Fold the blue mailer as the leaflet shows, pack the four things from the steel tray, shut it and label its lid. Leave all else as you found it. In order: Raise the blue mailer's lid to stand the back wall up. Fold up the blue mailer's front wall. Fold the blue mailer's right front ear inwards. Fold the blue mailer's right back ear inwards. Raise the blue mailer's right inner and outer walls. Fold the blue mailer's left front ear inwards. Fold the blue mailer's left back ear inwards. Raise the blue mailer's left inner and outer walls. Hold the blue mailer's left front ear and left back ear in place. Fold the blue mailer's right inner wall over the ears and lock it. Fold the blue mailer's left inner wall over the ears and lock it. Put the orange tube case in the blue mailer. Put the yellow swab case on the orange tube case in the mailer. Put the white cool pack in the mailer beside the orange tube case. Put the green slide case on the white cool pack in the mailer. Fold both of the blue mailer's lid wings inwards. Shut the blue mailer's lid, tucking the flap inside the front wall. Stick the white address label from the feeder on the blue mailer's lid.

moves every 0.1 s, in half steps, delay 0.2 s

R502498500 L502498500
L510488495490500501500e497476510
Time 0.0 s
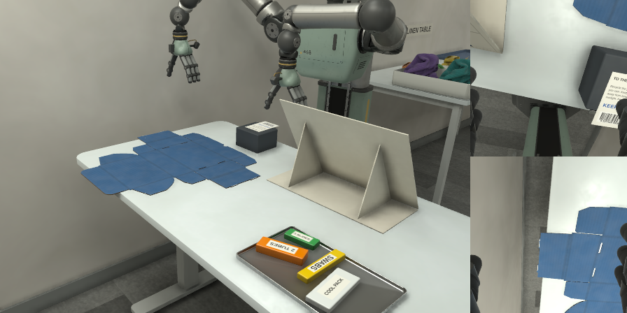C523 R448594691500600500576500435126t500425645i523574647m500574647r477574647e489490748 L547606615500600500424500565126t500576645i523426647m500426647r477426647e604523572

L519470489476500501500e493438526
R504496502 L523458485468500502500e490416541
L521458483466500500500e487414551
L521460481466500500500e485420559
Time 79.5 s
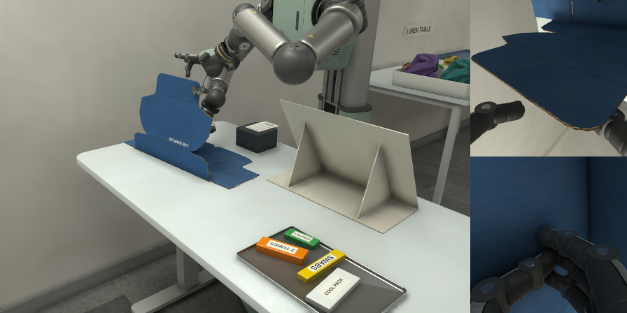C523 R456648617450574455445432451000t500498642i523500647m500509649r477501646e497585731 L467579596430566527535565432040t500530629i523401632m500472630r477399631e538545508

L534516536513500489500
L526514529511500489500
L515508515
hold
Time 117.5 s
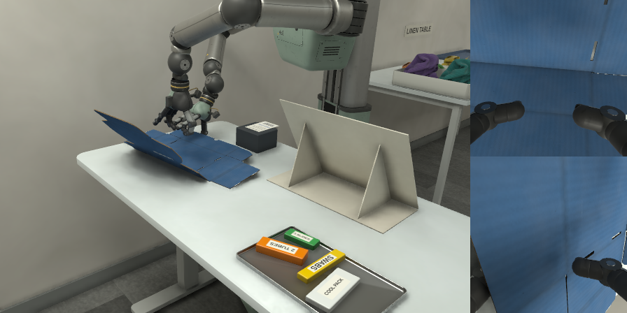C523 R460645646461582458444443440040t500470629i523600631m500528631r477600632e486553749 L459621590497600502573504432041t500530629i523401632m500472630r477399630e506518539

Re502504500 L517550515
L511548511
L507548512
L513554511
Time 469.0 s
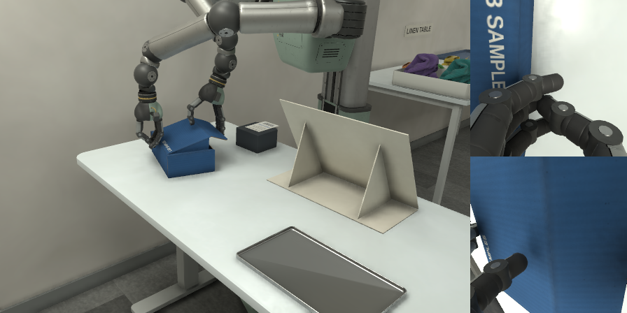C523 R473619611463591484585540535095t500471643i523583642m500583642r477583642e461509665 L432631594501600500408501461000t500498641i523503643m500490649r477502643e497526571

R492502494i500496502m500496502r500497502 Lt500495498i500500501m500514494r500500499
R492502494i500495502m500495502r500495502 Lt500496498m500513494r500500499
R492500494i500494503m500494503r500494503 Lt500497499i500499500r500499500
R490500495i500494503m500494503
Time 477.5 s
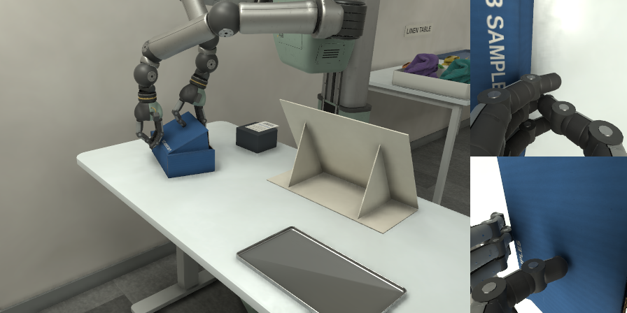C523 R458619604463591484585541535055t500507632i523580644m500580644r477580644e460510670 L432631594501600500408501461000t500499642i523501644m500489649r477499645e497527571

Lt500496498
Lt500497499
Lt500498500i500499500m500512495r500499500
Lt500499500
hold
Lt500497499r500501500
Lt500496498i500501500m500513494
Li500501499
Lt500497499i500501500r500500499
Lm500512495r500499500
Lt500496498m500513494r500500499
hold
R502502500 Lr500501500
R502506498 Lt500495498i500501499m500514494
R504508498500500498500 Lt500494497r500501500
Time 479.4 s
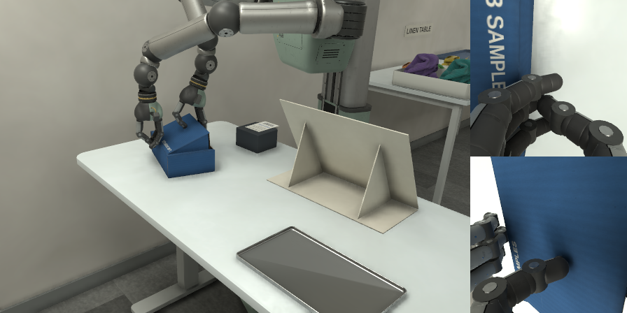C523 R458620604466593485586538536054t500508631i523580644m500580644r477580644e460511670 L432631594501600500408501461000t500498641i523503644m500490649r477501644e497527571

R508508502504500492500t500499502 Lt500494497i500501500m500515493r500501500
R508510502502500494500t500498501
R502496500500500502500
R498492498t500498499 Lt500496498i500499500m500513494r500499500
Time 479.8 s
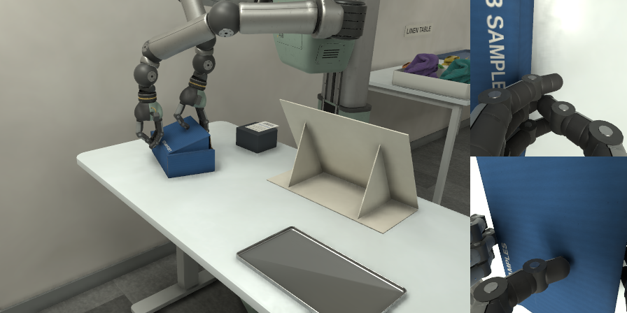C523 R460622605471595487588531536052t500509631i523579645m500578645r477578645e460511670 L432631594501600500408501461000t500498641i523503644m500490649r477501643e497527571

Rt500499500 Lt500497499
Rt500500501
Lt500494497i500501500m500515493r500501500
Rt500500502 Lt500493497
hold
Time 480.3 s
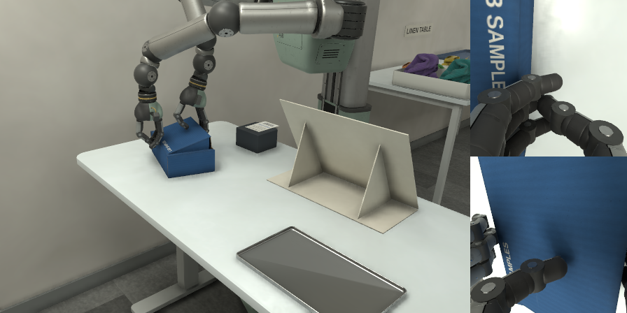C523 R460621605470595487587533536053t500507633i523579645m500578645r477577645e460511670 L432631594501600500408501461000t500498641i523503644m500490649r477501644e497527571

Lt500496498i500499500m500513494r500499500
Rt500500501 Lt500499500i500497501m500512495r500497501
hold
Rt500500501 Lt500496498i500499500m500514494r500500501
Lt500494497i500501499r500502499
Rt500499501 Lr500502499
Lt500495498i500501500
Lt500494497i500501500m500515493r500501500
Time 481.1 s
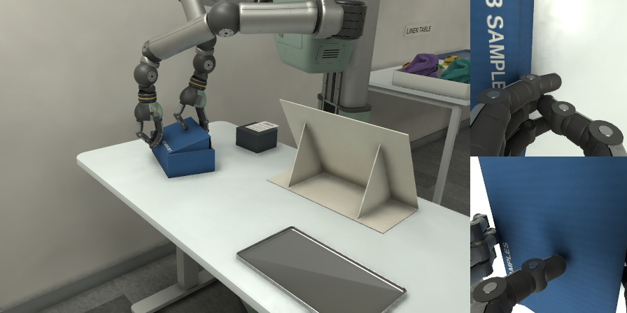C523 R460621605470595487587533536054t500506635i523579645m500578645r477577645e460511670 L432631594501600500408501461000t500498641i523502643m500490649r477501644e497527571

Li500501500r500501500
Lt500495498m500514494r500500501
Lt500496498i500499500m500513494r500499500
Lt500497499i500499501
Lr500499500
Lt500495498i500501500m500514494r500501500
Lt500496498i500500499m500513494r500500501
Lt500497499i500499500r500499500
Lt500498500m500512495r500498501
Lt500497499i500499501m500513494r500499500
Lt500496498i500501500r500501500
Lt500497498i500501500r500501500
Li500500499r500500499
Lt500497499i500499500r500499500
Lt500494497i500501499m500514493r500501499
R502500500 Lt500489494i500504498m500517492r500504498
R504502502500500498500 Lt500490494
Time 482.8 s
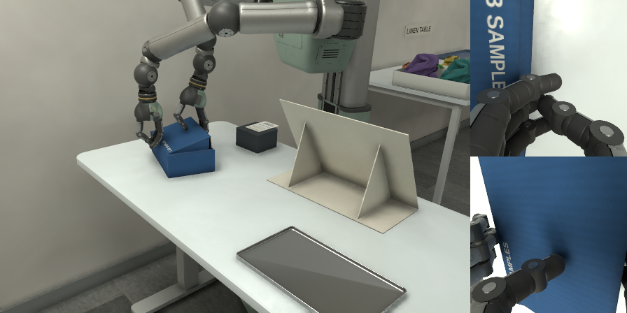C523 R460621605470595487587533536055t500505636i523579645m500578645r477577645e460511670 L432631594501600500408501461000t500499641i523502644m500490649r477500644e497527571

R506506502502500496500 Lt500491495i500502499m500516492r500502499
R508508502502500494500 Lt500493496m500516493
R508508502
R506508504502500496500 Lt500492496
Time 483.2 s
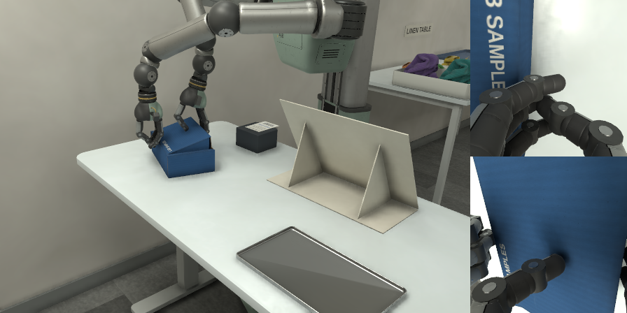C523 R460622605472595488588531537055t500505636i523579645m500578645r477577645e460511670 L432631594501600500408501461000t500497640i523505642m500490649r477503642e497527571

R506508506502500496500t500502499
R506508504t500503498
R506510502500502498500t500504497 Lt500493497i500499501m500516493r500499501
R506510502t500505497 Lt500494497m500515493
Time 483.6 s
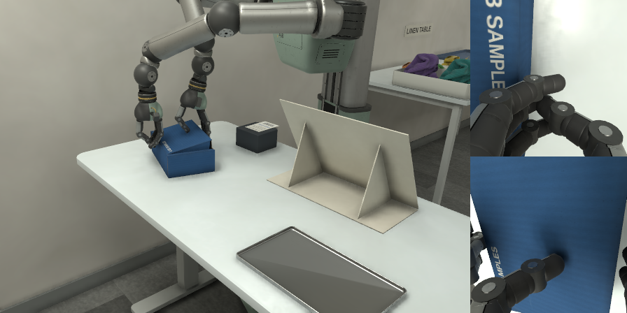C523 R462624606475596489589528537055t500505636i523579645m500578645r477577645e459512671 L432631594501600500408501461000t500497640i523505642m500489649r477503642e497527571

R506510502502500498500 Lt500495498i500498501r500498501
R506510502 Lt500498499i500497501m500513494r500497501
R506508502t500501499
R504510502t500498501 Lt500496498i500499500m500514494r500499500
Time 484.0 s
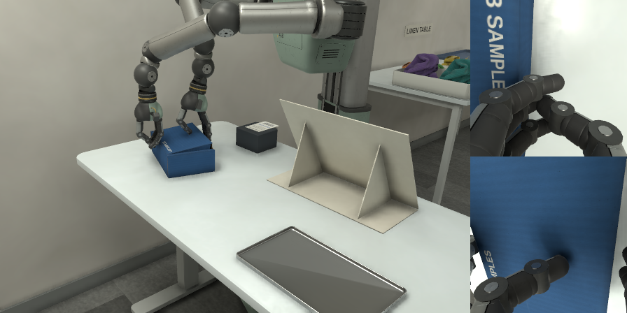C523 R462626606476597489589526536051t500509633i523579645m500578645r477577645e459514670 L432631594501600500408501461000t500498641i523504643m500489649r477502643e497527571

R504510502t500496501 Lt500492496i500502499m500516493r500502499
R504510500500500500500t500495501 Lt500491495i500503499r500503499
R504510500t500495500
R504510500t500496499 Lt500494497i500501500m500515493r500501500
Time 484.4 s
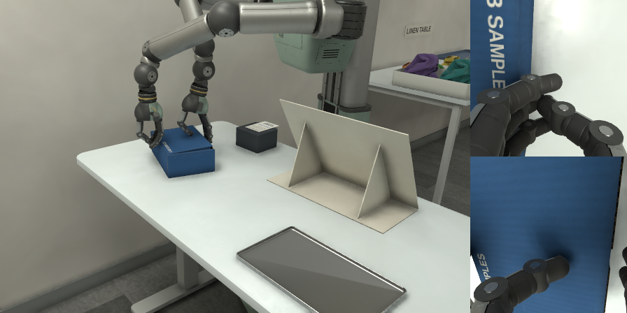C523 R463628606476597490589526537052t500508632i523579645m500578645r477577645e459515670 L432631594501600500408501461000t500498641i523503643m500490649r477501643e497527571

R504508500t500498498 Lt500495498i500499501m500514494r500499501
Rt500501497 Lt500496498i500498501r500498501
R502502500t500505497 Lt500497499i500498501m500513494r500498501
Rt500508498 Lt500498500i500498501r500498501
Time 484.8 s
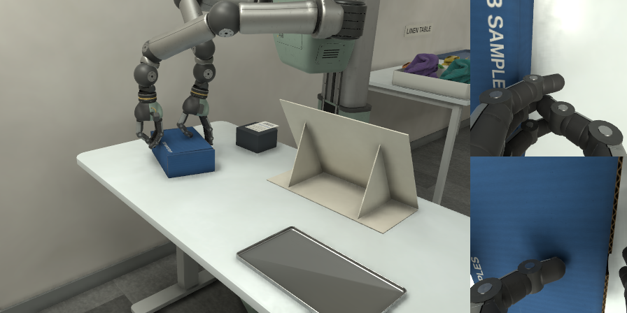C523 R464630607476597490589526537055t500505630i523579645m500578645r477577645e459517670 L432631594501600500408500461000t500498641i523504643m500489649r477502643e497527571

Rt500510499 Lt500497498r500499500
Rt500509501 Lt500497498r500499500
Rt500506502 Lt500497499r500499500
Rt500500504 Lt500492496i500502499m500516493r500502499
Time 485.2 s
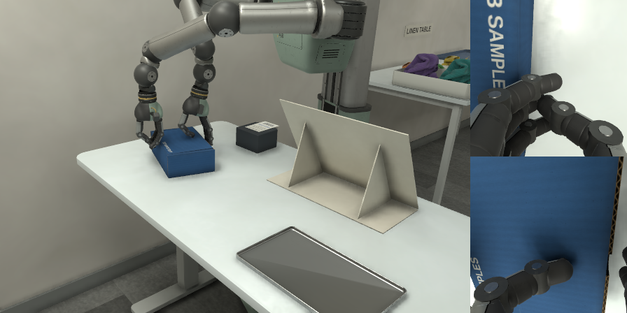C523 R464630607476597490589526536048t500512628i523579645m500578645r477577645e459517670 L432631594501600500408501461000t500498641i523502644m500489649r477501644e497527571

Rt500492504 Lt500491495i500503498r500503498
Rt500490502 Lt500492496i500502499r500502499
Lt500494497m500515493
Rt500491502 Lt500493496m500516493
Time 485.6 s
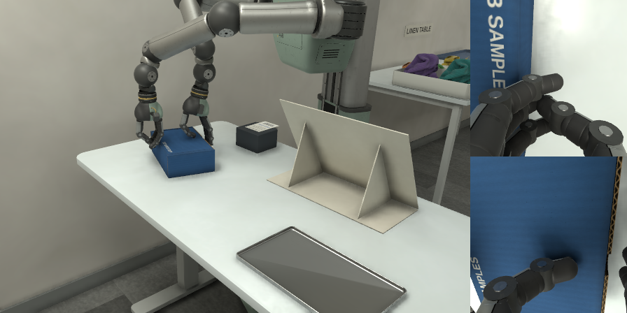C523 R464630607477597490589526537046t500514630i523579645m500578645r477577645e459517670 L432631594501600500408500461000t500497640i523504643m500490649r477502643e497527571

Rt500491501
Rt500491501 Lt500493497
Rt500495499
Rt500503499
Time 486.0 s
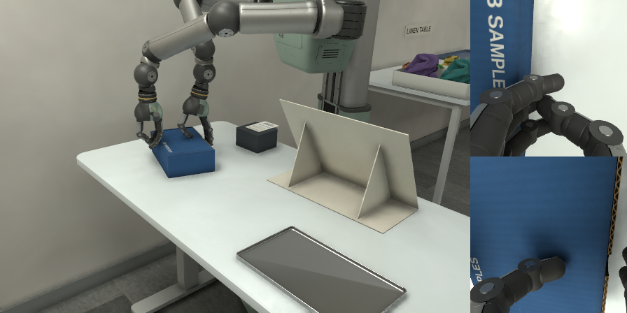C523 R464630607476597490589526536056t500504632i523579645m500578645r477577645e459517670 L432631594501600500408501461000t500497640i523504643m500490649r477502643e497527571

Rt500506500 Lt500496498i500499501m500514494r500499501
Rt500506502 Lt500497499i500498501m500513494r500498501
Rt500505503 Lt500498499i500498501r500498501
Rt500506503
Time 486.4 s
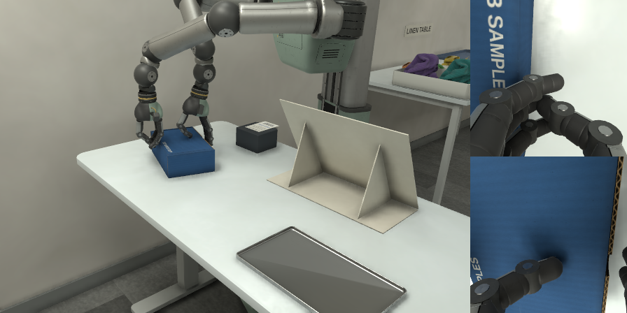C523 R463630606476597490589526536056t500504632i523579645m500578645r477577645e459517670 L432631594501600500408501461000t500498641i523504643m500489649r477502643e497527571

Rt500507502
Rt500507500 Lt500495498i500501500m500514494r500501500
Rt500505498 Lt500493497i500501499m500515493r500502499
Rt500501496
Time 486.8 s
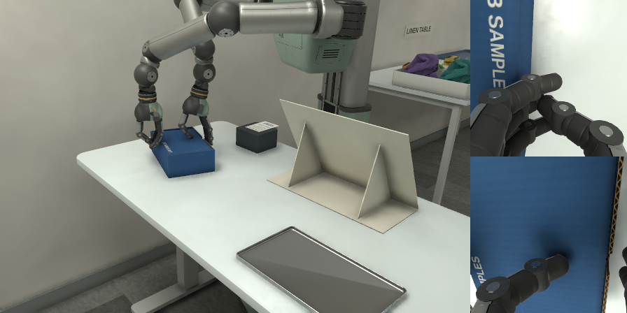C523 R463630606476597490589526536051t500509635i523579645m500578645r477577645e459517670 L432631594501600500408500461000t500498641i523502644m500490649r477500644e497527571

Rt500493500 Lt500496498i500499500m500513494r500499500
Rt500490501
Rt500491503 Lt500496498i500499501m500514494r500499501
Rt500496503 Lt500494497i500501500m500515494r500501500
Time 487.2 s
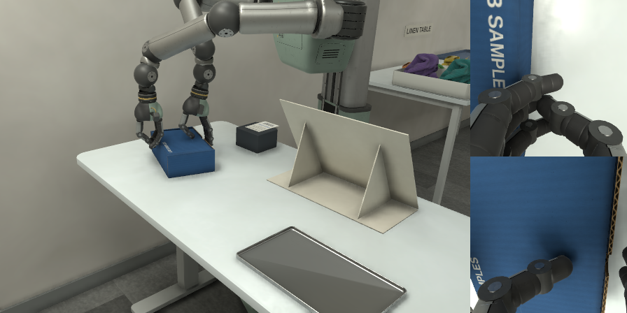C523 R464630607476597490589526537050t500510633i523579645m500578645r477577645e459517670 L432631594501600500408501461000t500498641i523503643m500489649r477501643e497527571

Rt500500502 Lt500493496i500502499m500515493
Rt500503500 Lt500495498i500501500m500514494r500501500
Rt500505497 Lt500496498i500499500r500499500
Rt500507495 Li500499500r500499500
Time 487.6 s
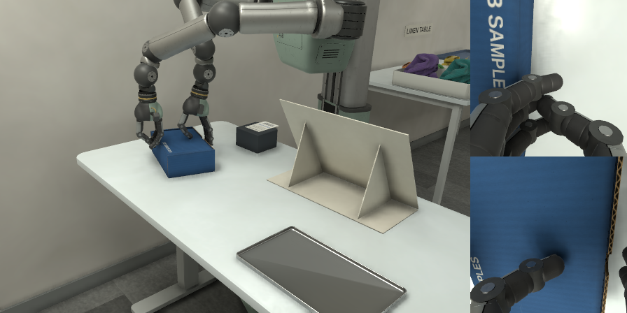C523 R464630607476597490589526537056t500505635i523579645m500578645r477577645e459517670 L432631594501600500408500461000t500498641i523503644m500489649r477501644e497527571

Lt500497499i500499500m500513494
Rt500499501 Lt500495498i500501500m500514494r500501500
Rt500496504 Lt500493496m500515493
R502500500 Lt500494498
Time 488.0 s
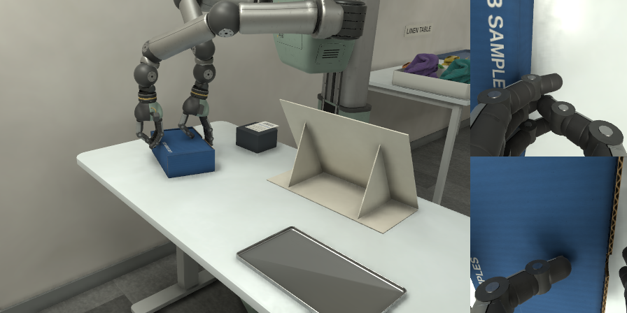C523 R464630607476597490589526536049t500511631i523579645m500578645r477577645e459517670 L432631594501600500408501461000t500498641i523503644m500489649r477501644e497527571

Lt500497499i500499500m500513494r500499500
R502504500t500498500 Lt500498499
R500506500t500498498 Lt500499500i500497501m500511495r500497501
R502508500t500496498 Lt500497498i500499500m500513494r500499500
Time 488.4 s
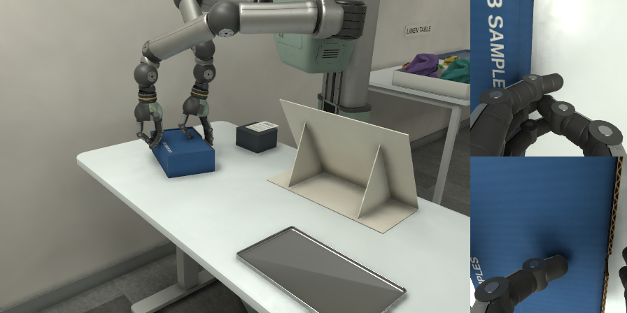C523 R464630607476597490589526537052t500508634i523579645m500578645r477577645e459517670 L432631594501600500408500461000t500498641i523503644m500489649r477502644e497527571

R502510500t500496498 Lt500493496i500502499m500515493r500502499
R502510500t500497499 Lt500492496
R502510500t500499501 Lt500490494i500504498m500517492r500504498
R502510500t500502503 Lt500491495i500502499r500502499
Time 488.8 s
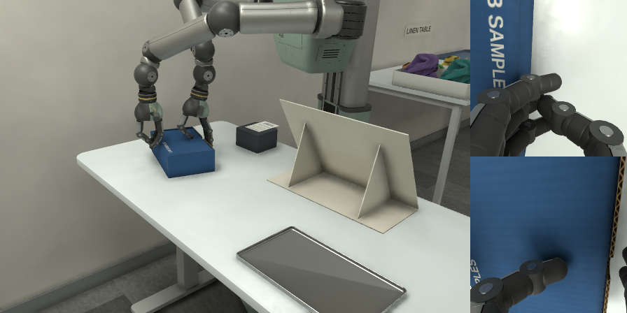C523 R463631606476597490589526536054t500506629i523579645m500578645r477577645e459518669 L432631594501600500408500461000t500498640i523503643m500490649r477501644e497527571

R502498500t500505503 Lt500493497i500501500m500516493r500501500
Rt500506504 Lt500492496
Rt500507502 Lt500493497
Lt500497499i500498501m500513494r500498501
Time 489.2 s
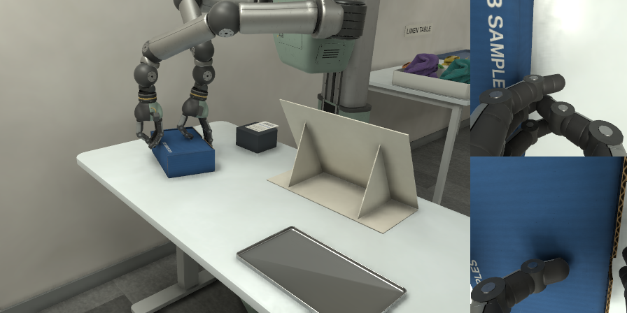C523 R463631606476597490589526536051t500509630i523579645m500578645r477577645e459518669 L432631594501600500408500461000t500497640i523505643m500490649r477503643e497527571

R506506502t500502499 Lt500498499i500497501r500497501
Rt500497499 Lt500499500i500496502m500512495
Rt500491502 Lt500497499i500498501m500513495
R504504502t500491502 Lt500494497i500501500m500515494r500501500
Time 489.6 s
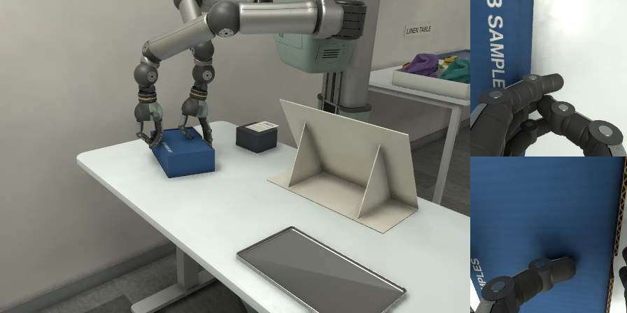C523 R463631606476597490590526536046t500514629i523579645m500578645r477577645e459518669 L432631594501600500408500461000t500498641i523503644m500490649r477501644e497527571

Rt500491501 Li500502499
Rt500491501 Lt500495498i500501500m500513494r500501500
Rt500492500 Lt500497499i500499500r500499500
Rt500497498 Lt500498499m500512494
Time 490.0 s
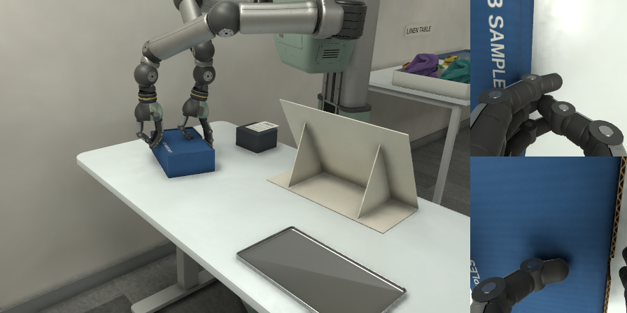C523 R463632606476597490590526536054t500506629i523579645m500578645r477577645e459518669 L432631594501600500408500461000t500498641i523503644m500490650r477501644e497527571

Rt500504495 Lt500498500r500498501
Rt500507499 Lt500495498i500501500m500513494r500501500
Rt500506503 Lt500493496i500502499m500515493r500502499
Rt500503505 Lt500495498i500501500m500513494r500501500
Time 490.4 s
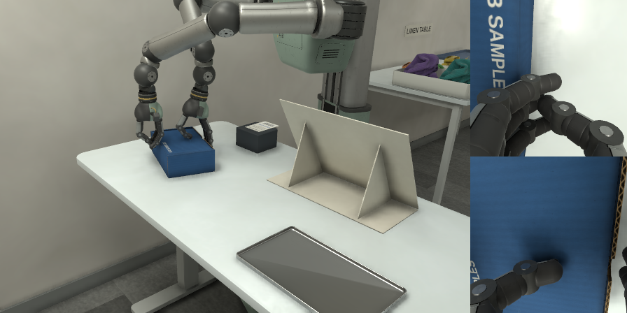C523 R463632606476597490589526536057t500504627i523579645m500578645r477577645e459519669 L432631594501600500408501461000t500499641i523502644m500490649r477500644e497527571

Rt500501505 Lt500497499i500499500r500499500
Rt500501505 Lt500496498i500499500r500499500
Rt500502503 Lt500497499r500499500
Rt500503501 Lt500495498i500501500m500514494r500501500
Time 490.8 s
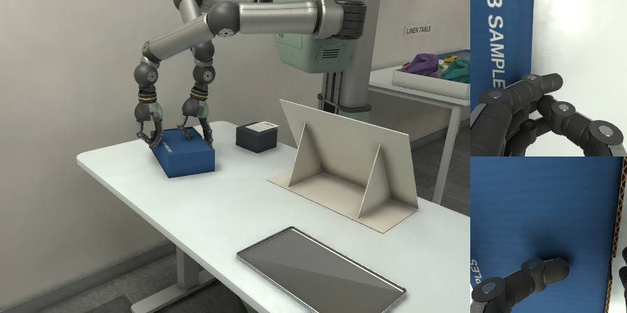C523 R463631606476597490589526536052t500508630i523579645m500578645r477577645e459518669 L432631594501600500408500461000t500498641i523503644m500490649r477501644e497527571

Rt500502499 Lt500493496i500502499m500515493r500502499
Rt500501496 Lt500494497i500501500
Rt500498498 Lt500496498i500499500m500513494r500499500
Rt500495499 Lt500494497i500499500m500514493r500500501
Rt500494500 Li500501500r500500501
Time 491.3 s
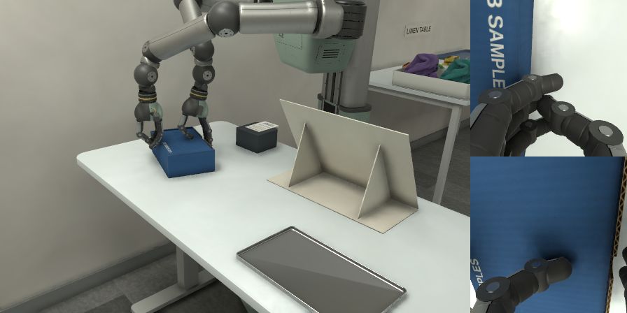C523 R463631606476597490589526536049t500511629i523579645m500578645r477577645e459518669 L432631594501600500408500461000t500498641i523503643m500490649r477502643e497527571

Lt500493496m500515493r500501499
Rt500499501 Lt500494497i500501500r500501499
Rt500502501 Lt500495498m500514494r500500499
Rt500503501 Lt500494497m500515493
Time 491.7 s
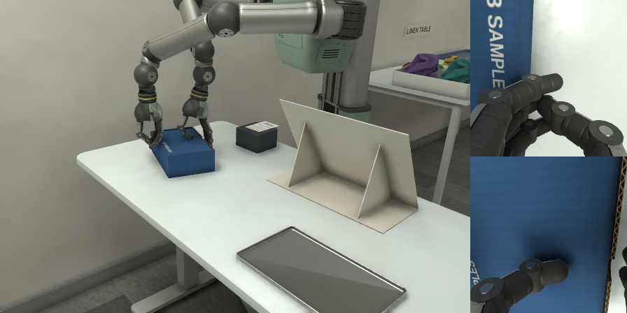C523 R463632606476597490589526537054t500506627i523579645m500578645r477577645e459519669 L432631594501600500408500461000t500498640i523503643m500490649r477501644e497527571

Rt500504501
Rt500506500
Rt500506500 Lt500493496r500501500
Li500501499m500516493
Rt500502500
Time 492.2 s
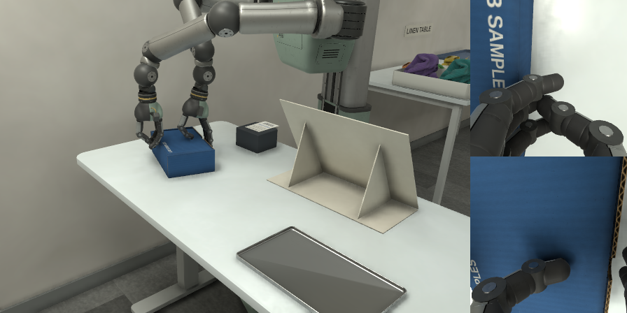C523 R463632606476597490589526536051t500509628i523579645m500578645r477577645e459518669 L432631594501600500408500461000t500498640i523504643m500490649r477502643e497527571

Rt500497500
Rt500493501
Rt500491502 Lt500493496
Rt500491501
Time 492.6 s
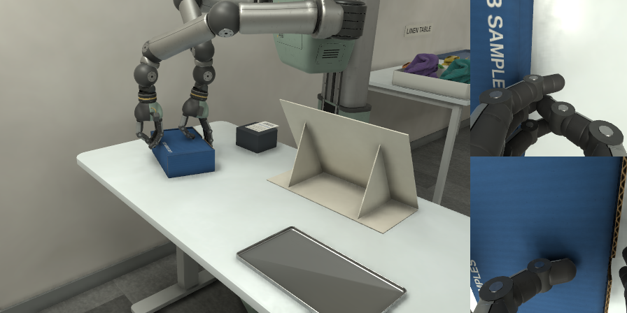C523 R463632606476597490589526536047t500513628i523579645m500578645r477577645e459518669 L432631594501600500408500461000t500497640i523505643m500490649r477502643e497527571

Rt500491501
Rt500496499 Lt500492496
Rt500503499
Rt500506500
